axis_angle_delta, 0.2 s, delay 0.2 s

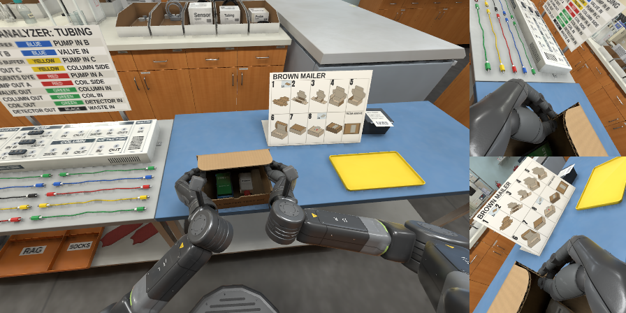R 462 -131 940, 85 43 -30, 38 -90 -20, 0, tips 15 37 124, 22 51 126, 4 53 125, -13 52 122, -28 49 109. L 444 83 940, 91 -28 -30, -22 -95 21, 0, tips 15 -38 124, 20 -52 125, 4 -54 125, -12 -52 121, -28 -51 110. Base. Head -3 46. Camera 85 -5 1397, 67 -3 -74, -5 -100 0

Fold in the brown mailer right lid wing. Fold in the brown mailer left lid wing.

right position: -0.5 0.3 -1.1; rotation: 0.02 -0.97 0.23 4.1; thumb: 0.2 2.1 -0.8; index: -0.2 -1.3 -0.5; middle: 0.0 -0.3 -0.2; ring: 0.0 -0.3 -0.1; little: 0.0 -0.1 0.0
left position: -0.4 -0.3 -1.1; rotation: 0.03 -0.98 -0.21 3.8; thumb: 0.3 -1.8 -0.7; index: 0.0 0.9 -0.3; middle: 0.1 0.5 -0.2; ring: 0.0 0.1 0.0; little: 0.0 0.0 0.0
head: -0.1 -0.1
